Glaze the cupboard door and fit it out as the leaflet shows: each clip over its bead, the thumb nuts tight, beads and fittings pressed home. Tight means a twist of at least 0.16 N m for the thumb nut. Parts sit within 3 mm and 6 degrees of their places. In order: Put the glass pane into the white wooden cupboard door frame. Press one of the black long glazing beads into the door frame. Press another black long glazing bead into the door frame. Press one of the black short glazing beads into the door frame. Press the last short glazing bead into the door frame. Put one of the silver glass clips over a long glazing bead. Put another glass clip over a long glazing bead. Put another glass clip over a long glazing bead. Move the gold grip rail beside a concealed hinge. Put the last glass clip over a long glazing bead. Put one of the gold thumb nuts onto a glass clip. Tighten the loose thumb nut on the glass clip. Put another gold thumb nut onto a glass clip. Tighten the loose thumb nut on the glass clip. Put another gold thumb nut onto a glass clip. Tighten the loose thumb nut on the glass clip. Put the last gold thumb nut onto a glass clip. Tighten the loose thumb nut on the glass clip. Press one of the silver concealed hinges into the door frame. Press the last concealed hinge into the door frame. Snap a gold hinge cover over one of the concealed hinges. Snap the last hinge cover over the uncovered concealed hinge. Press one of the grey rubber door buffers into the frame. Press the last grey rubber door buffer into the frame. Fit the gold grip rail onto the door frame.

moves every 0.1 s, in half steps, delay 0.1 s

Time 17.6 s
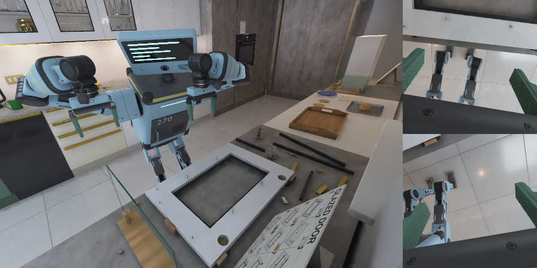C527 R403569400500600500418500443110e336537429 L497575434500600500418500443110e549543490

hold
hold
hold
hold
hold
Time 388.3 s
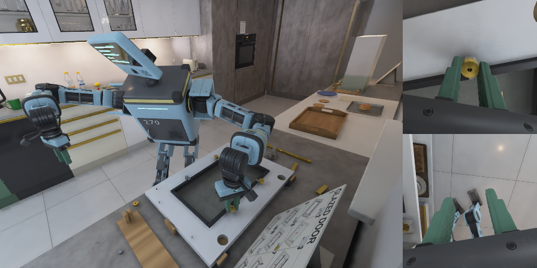C527 R343613417500600500411500546040e303552483 L520637365500600500402500478021e561587430

L500504500500558500500
L500502500500536500500
L500502500500518500500
hold
hold
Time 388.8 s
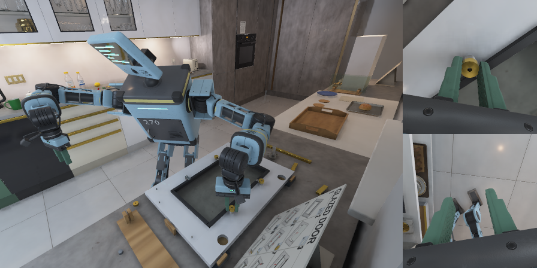C527 R343613417500600500411500546040e303552483 L520637365500600500401500517021e561587430

hold
L500502500500500500510
hold
L500498500
L500498500500498500500
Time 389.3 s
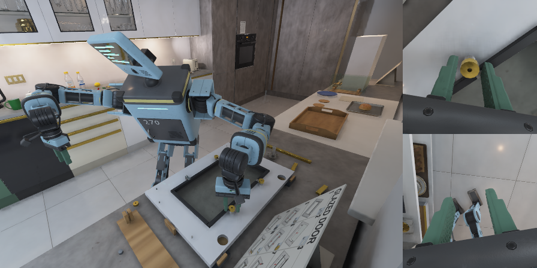C527 R343613417500600500411500546040e303552483 L520638365500600500402500517031e561587430

hold
hold
L500498500500478500500
L500498500500452500500
L500498500500426500500
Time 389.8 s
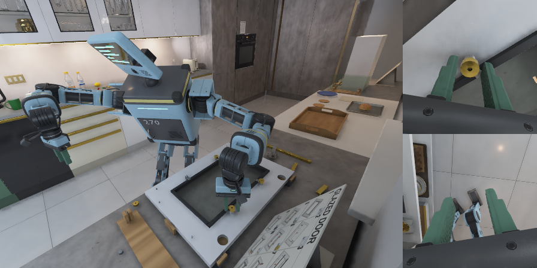C527 R343613417500600500411500546040e303552483 L520637365500600500400500505031e561587430

L500498500500406500500
L500498500500396500500
L500500500500394500500e500498500
L500500500500394500500e500496500
L500498500500394500500
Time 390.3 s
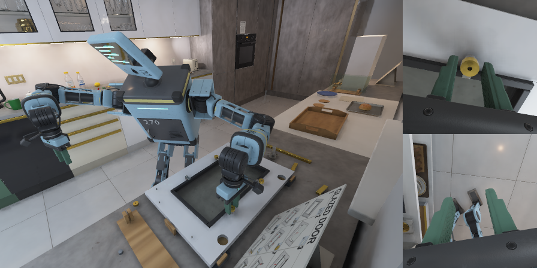C527 R343613417500600500411500546040e303552483 L520637365500600500433500426031e561588430

L500500500500394500500
L500500500500396500500
L498500500500396500500
L498500500498394500500
L500500500498394500500
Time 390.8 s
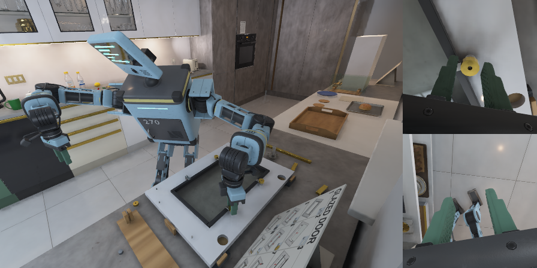C527 R343613417500600500411500546040e303552483 L520637365500600500525500403031e560589430

L502502500500394500500
L500500500500394500500
L500500500500394500500
L500500500500394500500e500498500
L500500500500394500500
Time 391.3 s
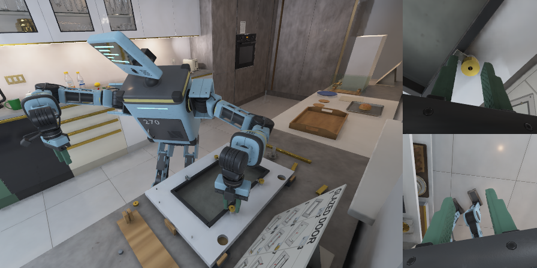C527 R343613417500600500411500546040e303552483 L520637365500600500595500468031e560590430

L500500500500394500500
L500502500500394500500
L500500500500394500500
L500500500500394500500
L500500500500394500500
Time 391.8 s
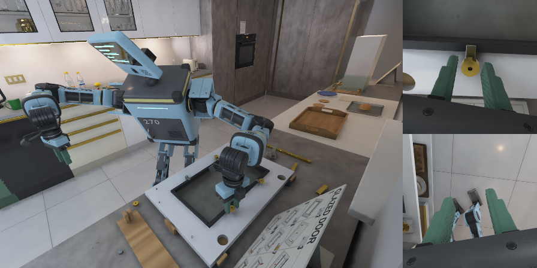C527 R343613417500600500411500546040e303552483 L520637365500600500579500561031e560591430

L500500500500394500500
L500500500500394500500
L500500500500396500500
L500500500500406500500e500500500
L500500500500418500500e500498500
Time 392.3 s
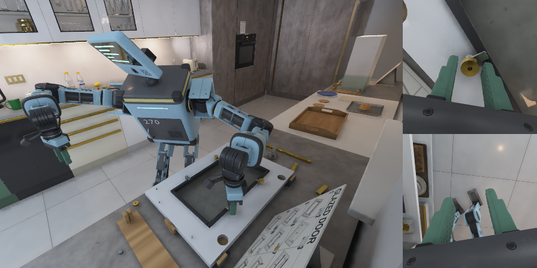C527 R343613417500600500411500546040e303552483 L520637365500600500493500600031e559593430

L500500500500440500500
L500500500500460500500
L500500500500480500500
hold
hold
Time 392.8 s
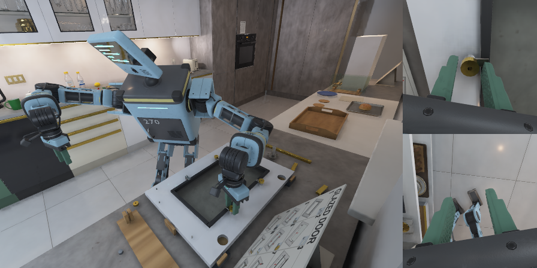C527 R343613417500600500411500546040e303552483 L520637365500600500454500589031e559593430

L500500500500500500497
hold
hold
L500500500500500500497
hold
L500500500500500500497
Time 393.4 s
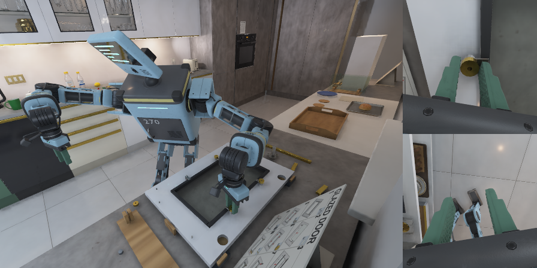C527 R343613417500600500411500546040e303552483 L520637365500600500454500589025e559593430

hold
L500500500500500500497
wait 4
L500500500500522500500
L500500500500548500500
L500500500500576500500
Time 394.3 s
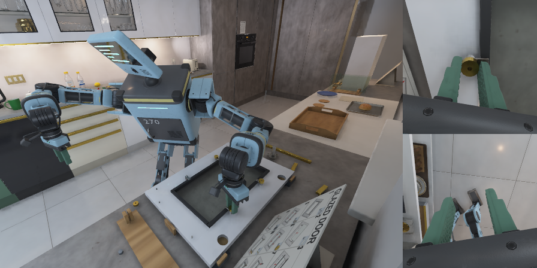C527 R343613417500600500411500546040e303552483 L520637365500600500460500591022e559593430

L500500500500594500500
L500500500500604500500
L500500500500606500500
L500500500500606500500
L500500500500608500500
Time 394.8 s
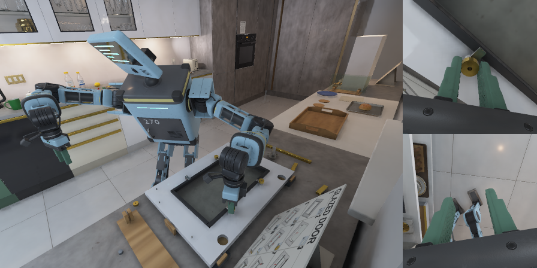C527 R343613417500600500411500546040e303552483 L520637365500600500542500591022e560592430

L500500500500608500500
L500500500500608500500
L500500500500606500500
L500500500500606500500
L500500500500608500500e504488500
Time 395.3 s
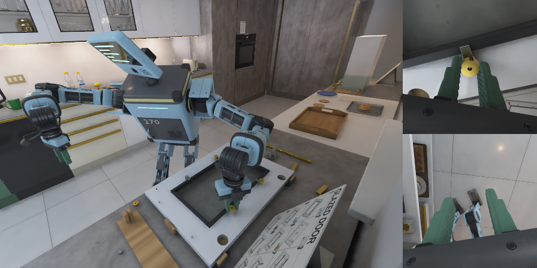C527 R343613417500600500411500546040e303552483 L520637365500600500599500514022e560591430

L500500500500608500500
L500500500500606500500
L500500500500606500500
L500500500500606500500
L500500500500608500500
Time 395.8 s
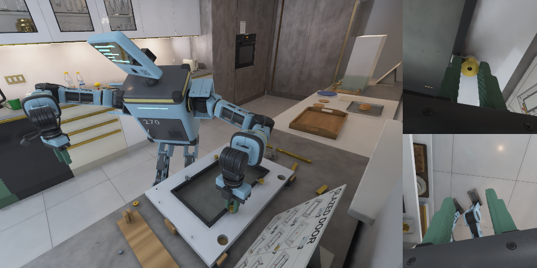C527 R343613417500600500411500546040e303552483 L520637365500600500566500425022e560589430

L500500500500606500500
L500500500500608500500
L500500500500608500500
L500500500500608500500
L500500500500606500500
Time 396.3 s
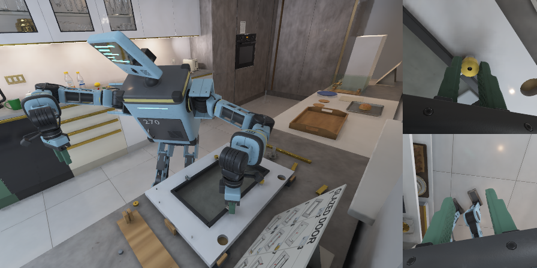C527 R343613417500600500411500546040e303552483 L520637365500600500472500404022e561588430

L498500500500608500500
L498500500500608500500
L498500500502604500500e502490498
L498500500502596500500
L498500500500582500500
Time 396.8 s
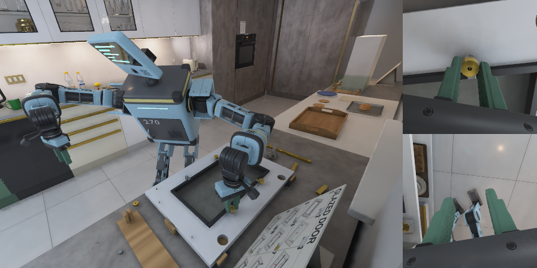C527 R343613417500600500411500546040e303552483 L520637365500600500404500471022e561587430

L498500500500560500500
L498500500500540500500
L498500500500520502500
L498500500500506502509
hold
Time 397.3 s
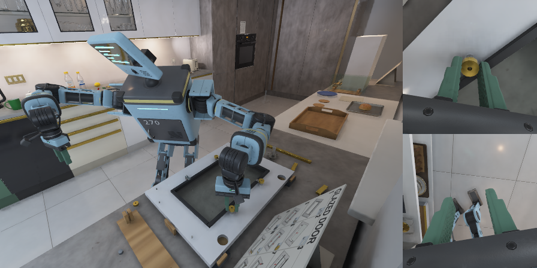C527 R343613417500600500411500546040e303552483 L520637365500600500402500520022e561587430

hold
hold
hold
hold
L502500500500478500500
L502500500500452500500
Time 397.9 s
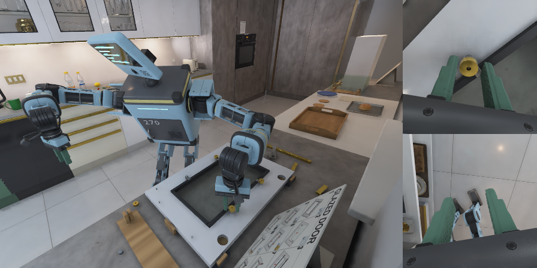C527 R343613417500600500411500546040e303552483 L520637365500600500402500519031e561587430

L502500500500424500500
L502500500500406500500
L500500500500396500500
L500500502500394500500
L500500502500394500500
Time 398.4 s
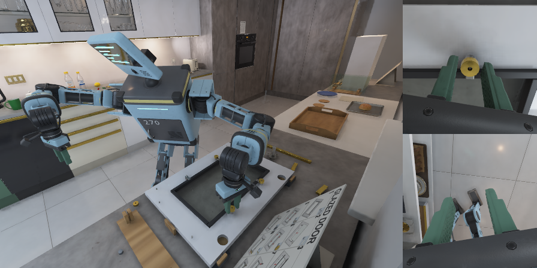C527 R343613417500600500411500546040e303552483 L520637365500600500418500443031e561588430

L500500500500392500500
L500502500500392500500e498498498
L500502500502394500500
L500498500500394500500
L500500500500392500500
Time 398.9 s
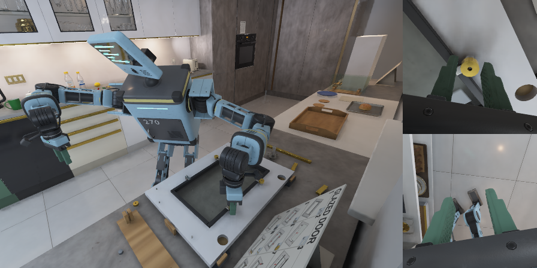C527 R343613417500600500411500546040e303552483 L520637365500600500503500400031e561588430

L500500498500394500500
L500502500500394500500
L500502500500394500500
L500500500500392500500
L500500500500394500500
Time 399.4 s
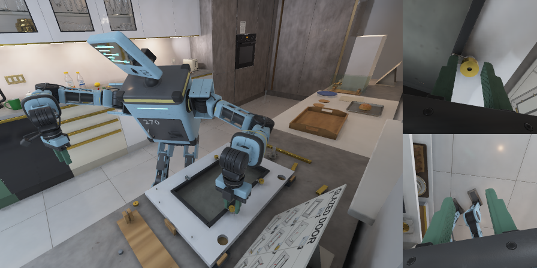C527 R343613417500600500411500546040e303552483 L520637365500600500586500448031e560590430

L500500500500394500500
L500498500500394500500e500498500
L500500500500394500500e500498498
L500500500500392500500e498502498
L500502500502394500500e498506498
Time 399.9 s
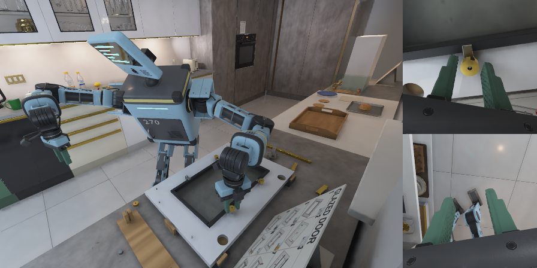C527 R343613417500600500411500546040e303552483 L520637365500600500590500543031e560590430

L500500500500394500500e498504500
L500500500500394500500e498506500
L500498500500392500500e498504500
L500502500502394500500
L500498498500406500500
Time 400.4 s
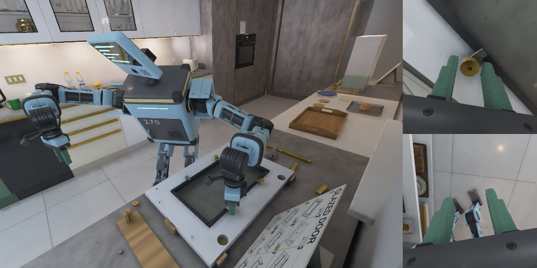C527 R343613417500600500411500546040e303552483 L520637365500600500512500599031e560592430

L500498500500418500500
L500500502500440500500
L500500500500460500500
L500500500500480500500
hold
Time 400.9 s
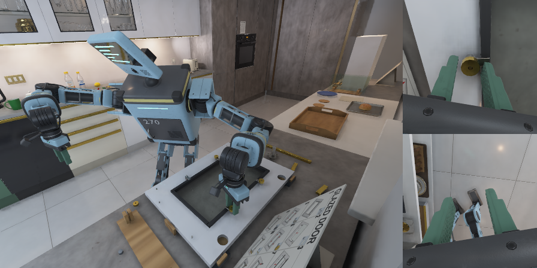C527 R343613417500600500411500546040e303552483 L520637365500600500455500589031e560593430

hold
L500500500500500500497
hold
hold
L500500500500500500497
hold
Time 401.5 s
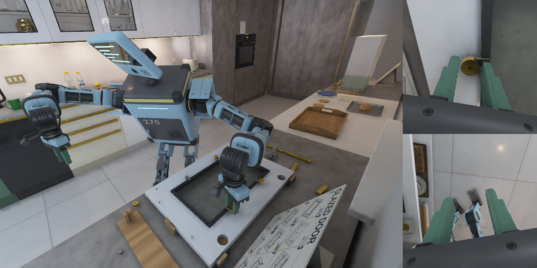C527 R343613417500600500411500546040e303552483 L520637365500600500454500589028e560593430

L500500500500500500497
hold
L500500498500500500497
hold
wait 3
L500500498500522500500
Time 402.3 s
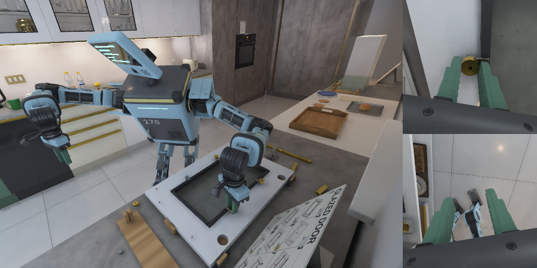C527 R343613417500600500411500546040e303552483 L520637365500600500454500589022e559593430

L500500498500548500500
L500500498500576500500
L500500498500596500500
L500500498500606500500
L500500500500608500500
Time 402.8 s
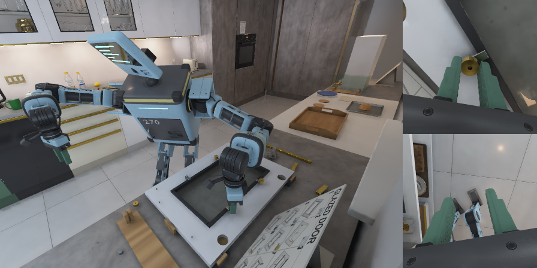C527 R343613417500600500411500546040e303552483 L520637365500600500513500599022e559593430

L500500500500608500500
L500500500500608500500
L500500500500608500500
L500500500500606500500e504488502
L500500500500608500500
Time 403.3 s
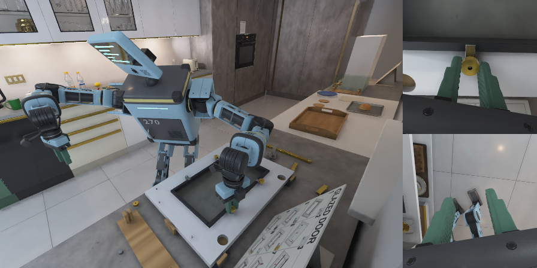C527 R343613417500600500411500546040e303552483 L520637365500600500591500542022e560592430

L500500500500608502500
L500500502500606502500
L500500502500606500500
L500500500500606500500
L502500500500606500500
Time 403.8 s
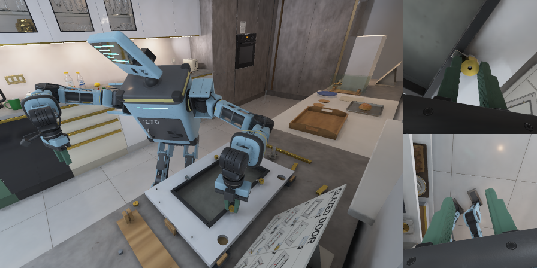C527 R343613417500600500411500546040e303552483 L520637365500600500585500447022e560590430

L502500500500608500500
L502500500500606500500
L502500500500606500500
L502500500500606500500
L502500500500606500500
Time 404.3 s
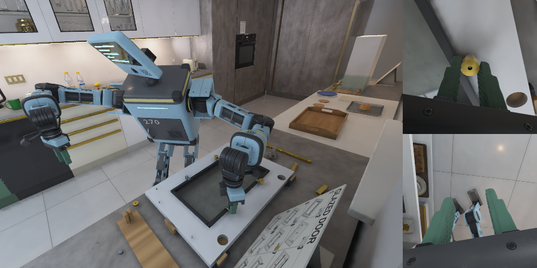C527 R343613417500600500411500546040e303552483 L520637365500600500502500400022e560589430

L502500500500608500500
L502500500500606500500e504490500
L502500500500606500500e504488500
L502500500500608500500
L502500500500606500500
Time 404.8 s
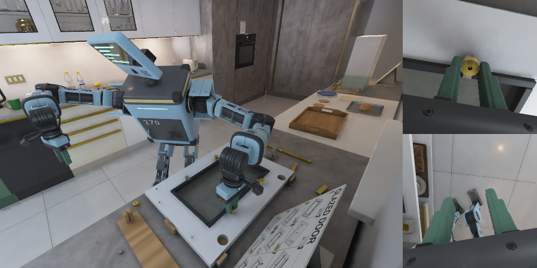C527 R343613417500600500411500546040e303552483 L520637365500600500417500444022e561587430

L502500500500596500500
L502500498500582500500
L502500498500560500500
L500500498498540500500
L500500498498520500500
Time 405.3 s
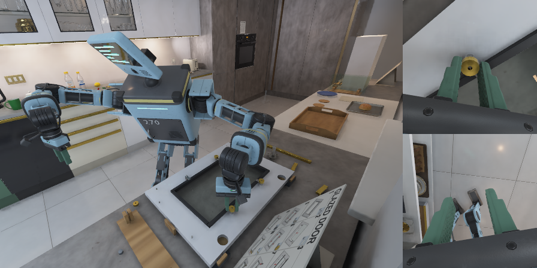C527 R343613417500600500411500546040e303552483 L520637365500600501401500515022e561587430

L500500500500506500509
hold
hold
hold
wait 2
L500500500500478500500
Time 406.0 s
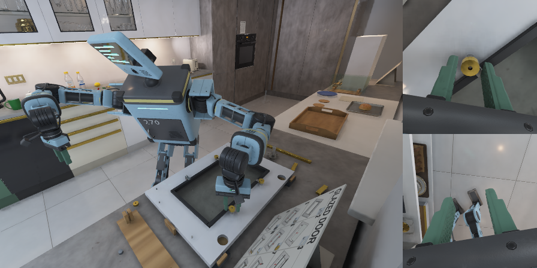C527 R343613417500600500411500546040e303552483 L520637365500600500402500520031e561587430

L500500500500452500500
L500500500500426500500
L500500500500404500500
L500500500500396500500
L500500500500394500500
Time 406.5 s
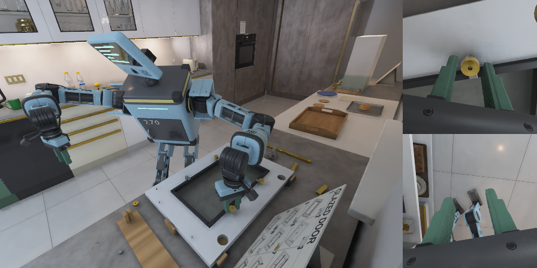C527 R343613417500600500411500546040e303552483 L520637365500600500408500460031e561588430

L500500500500394500500e500498500
L500502500500394500500e500496500
L500500500500392500500
L500500500500392500500
L500500500500392500500
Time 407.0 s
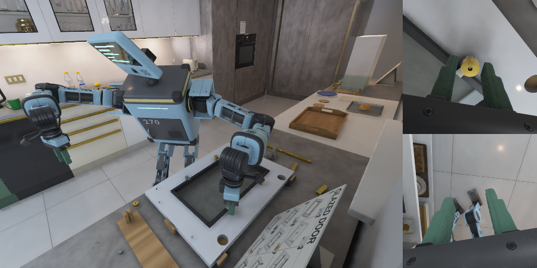C527 R343613417500600500411500546040e303552483 L520637365500600500483500401031e561588430

L500500500500392500500
L500500500500394500500
L500500498500394500500
L500502498500394500500
L502500500500394500500
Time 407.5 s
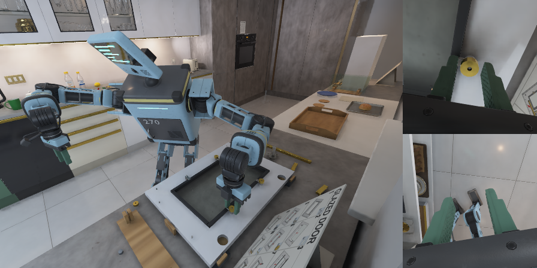C527 R343613417500600500411500546040e303552483 L520637365500600500574500433031e560589430

L502500502500394500500
L500500502500392500500
L498500500500394500500e500498498
L500500500500394500500
L500500500500392500500
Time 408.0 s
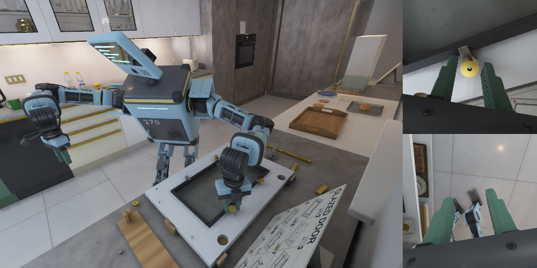C527 R343613417500600500411500546040e303552483 L520638365500600500597500525031e560591430

L500500500502392500500
L500500500502394500500
L500500500500394500500
L498500500500394500500
L500500500500394500500
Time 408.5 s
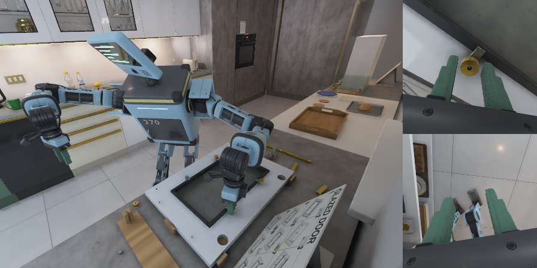C527 R343613417500600500411500546040e303552483 L520637365500600500532500595031e560592430

L500500500500402498500
L500502502500418500500
L498500500500440500500
L500500500500460500500
L500500500500480500500
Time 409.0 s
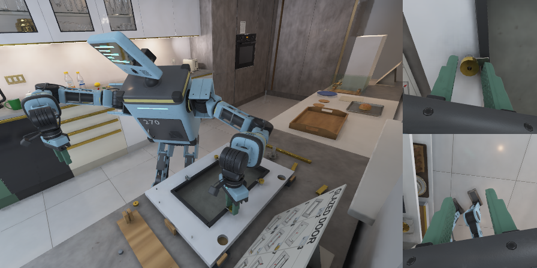C527 R343613417500600500411500546040e303552483 L520637365500600500459500591031e560594430

hold
hold
L500500500500500500497
hold
L500500500500500500497
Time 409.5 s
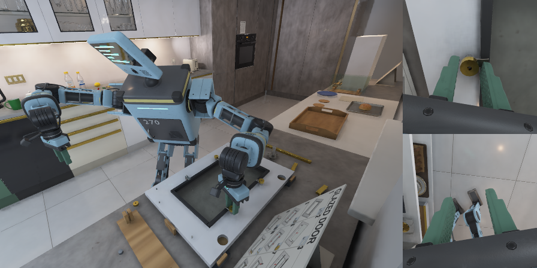C527 R343613417500600500411500546040e303552483 L520637365500600500454500589028e560594430

hold
L500500500500502500497
hold
L500500500500500500497
hold
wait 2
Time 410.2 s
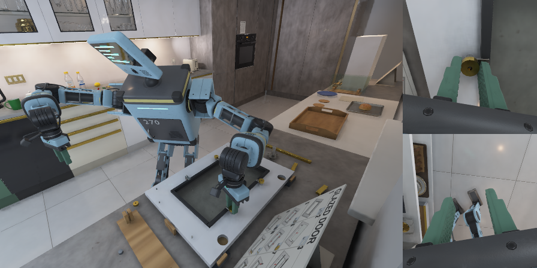C527 R343613417500600500411500546040e303552483 L520637365500600500454500589022e560594430

L500500500500522500500
L498500500500548500500
L498500500500574500500e502488498
L498500500502596500500
L498500500502606500500
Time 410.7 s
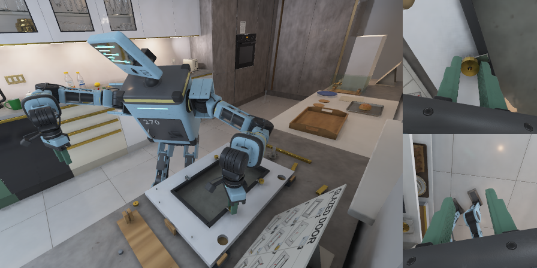C527 R343613417500600500411500546040e303552483 L520637365500600500493500600022e560593430

L498500500500608500500
L498500500500606500500
L498500500500608500500
L498500500500608502500
L498500500500606502500
